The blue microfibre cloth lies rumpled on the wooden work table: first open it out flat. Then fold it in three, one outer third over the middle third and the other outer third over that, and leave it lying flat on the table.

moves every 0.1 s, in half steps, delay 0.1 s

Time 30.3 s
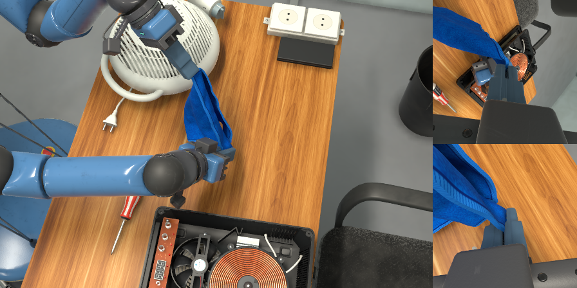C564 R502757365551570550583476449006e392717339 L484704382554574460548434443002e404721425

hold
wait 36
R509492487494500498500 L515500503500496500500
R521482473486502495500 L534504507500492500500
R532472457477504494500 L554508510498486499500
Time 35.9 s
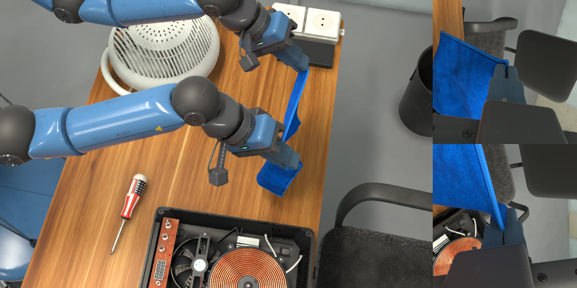C564 R530711340570570486566429477006e412692344 L538712391570570485566429478002e425699423

R498500499
hold
hold
hold
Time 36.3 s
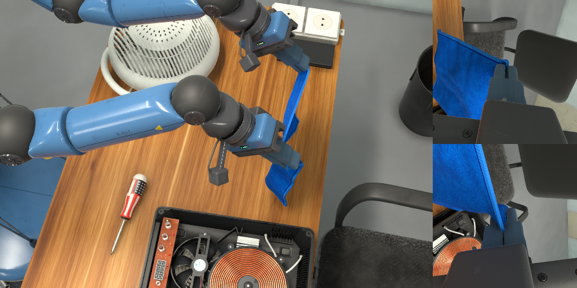C564 R530711340571569486566428478006e411692344 L538712391570570485566428478002e425699423

hold
hold
hold
hold
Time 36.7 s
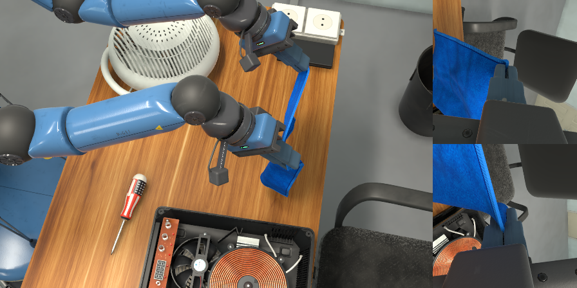C564 R530711340571569486566428478006e411692344 L538712391570570485566428478002e425699423

hold
hold
hold
hold
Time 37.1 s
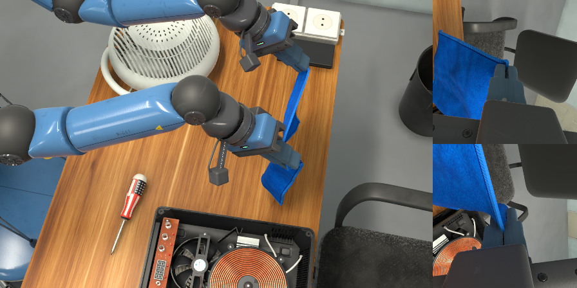C564 R530711340571569486566428478006e411692344 L538712391570570485566428478002e425699423

hold
hold
hold
hold
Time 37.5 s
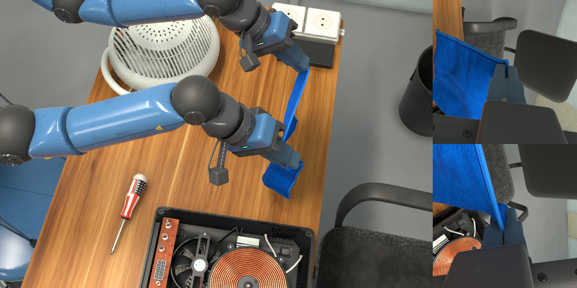C564 R530711340571569486566428478006e411692344 L538712391570570485566428478002e425699423

hold
hold
hold
hold
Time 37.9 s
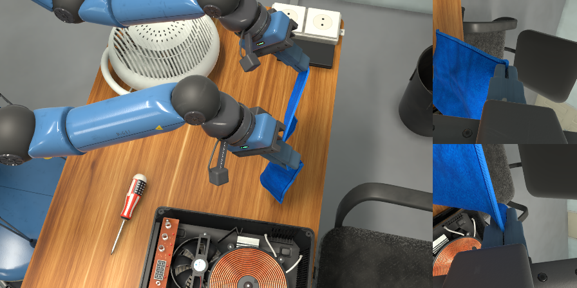C564 R530711340571569486566428478006e411692344 L538712391570570485566428478002e425699423

hold
hold
hold
hold
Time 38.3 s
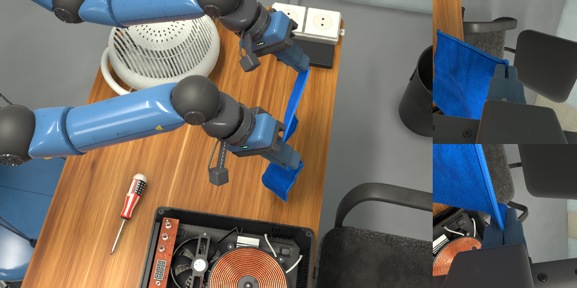C564 R530711340571569486566428478006e411692344 L538712391570570485566428478002e425699423

hold
hold
hold
hold
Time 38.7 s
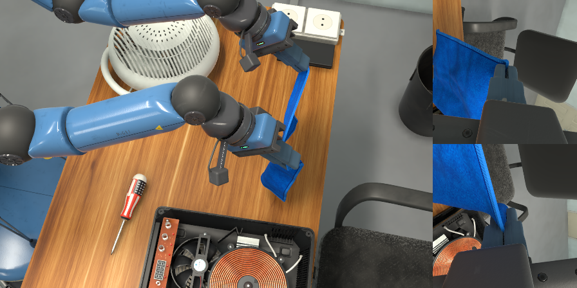C564 R530711340571569486566428478006e411692344 L538712391570570485566428478002e425699423

hold
hold
hold
hold
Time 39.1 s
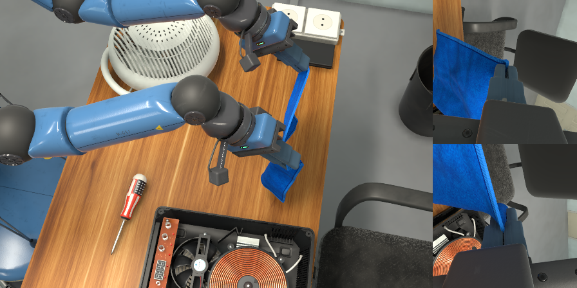C564 R530711340571569486566428478006e411692344 L538712391570570485566428478002e425699423

hold
hold
hold
hold
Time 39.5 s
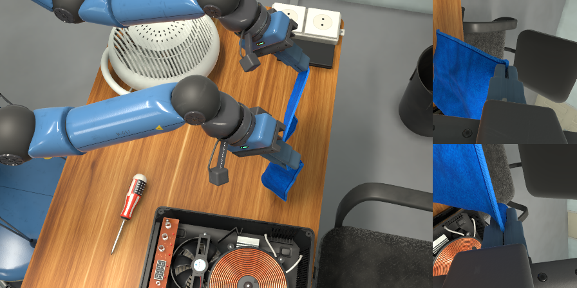C564 R530711340571569486566428478006e411692344 L538712391570570485566428478002e425699423

hold
hold
hold
hold
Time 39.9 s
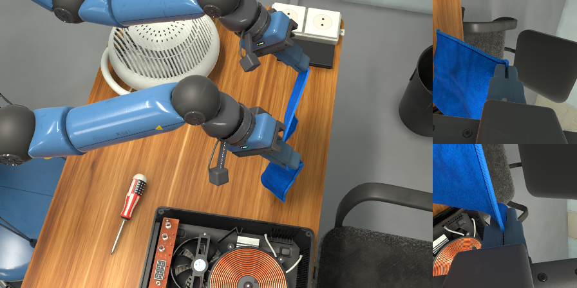C564 R530711340571569486566428478006e411692344 L538712391570570485566428478002e425699423

hold
hold
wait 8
R484516501502500501500 L487512505502498501500
R471534504503500502500 L473530508503496502500
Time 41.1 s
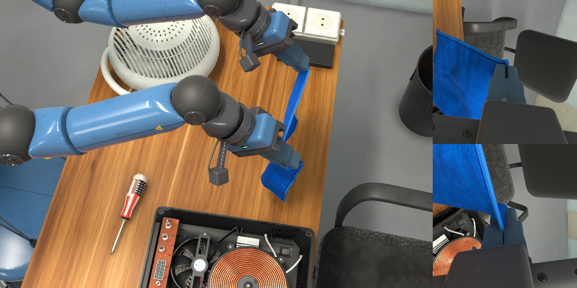C564 R530711340571569486566428478006e411692344 L538712391570570485566428478002e425699423

R457550506503498502500 L457548509508494503500
R447558507504496505500 L444560510508494506500
R435564509505496506500 L434564515510492507500
R430560510507496507500 L430562517511490508500
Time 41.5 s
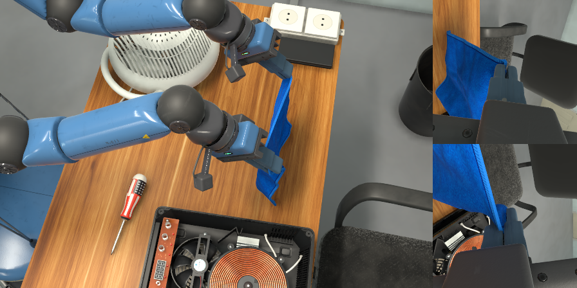C564 R520723342569572488568431477006e402707344 L527723393568572491569432477002e416711423

R425558514506496509500 L425560516512488511500
R423558512505494511500 L425558516512488511500
R422558514508494510500 L425558516515488510500
R423558512508494510500 L427558517515488510500
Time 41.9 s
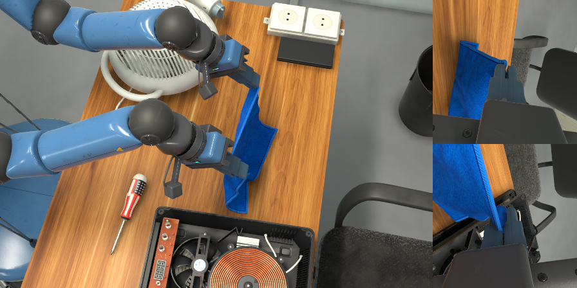C564 R504735345564576494574436477006e389720344 L511736396563577502575439477002e404721424

R429564511508494510500 L431562515514488512500
R435568509508494510500 L436566514514488512500
R441572508508494510500 L442570513515488513500
R445574508506494512500 L446574514515488513500
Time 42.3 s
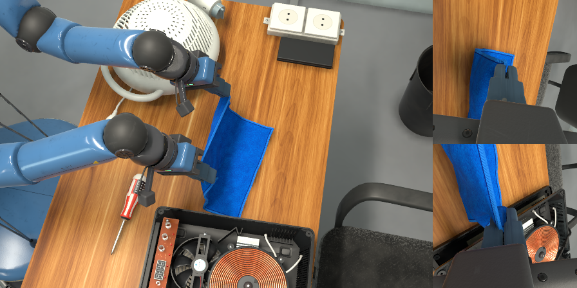C564 R491748347560580499578442477006e380726343 L498747398557581513581446477002e397726424

R445576508506494512500 L449578511515486510500
R445576508508494510500 L449576511515486510500
R451566507509496508500 L452564510512490511500
R458552508507496507500 L459552510510492510500
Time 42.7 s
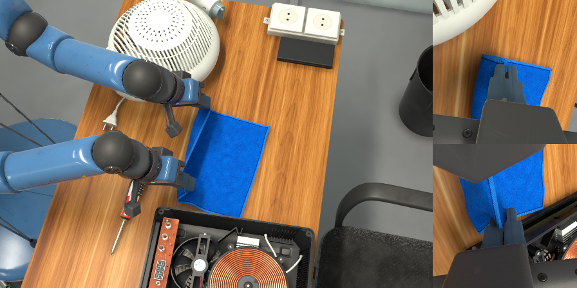C564 R479764349553585506583449479006e370732342 L487764399549583526587455480002e391729424

R468538504 L470540508508494506500
R476528503502498504500 L480528508505496503500
R484516501 L488516506
L494506505502498501500
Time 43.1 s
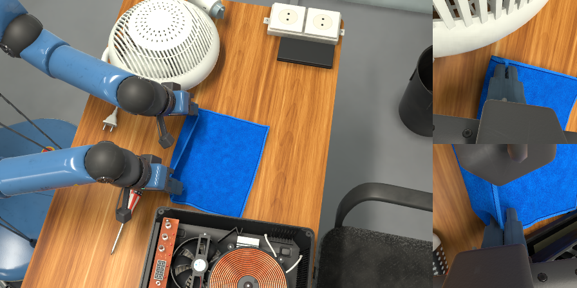C564 R473773350550586509586453479006e364734342 L481772400544584532590460481002e388730424

L498502503
hold
hold
R498500499
R500504500 L502504501
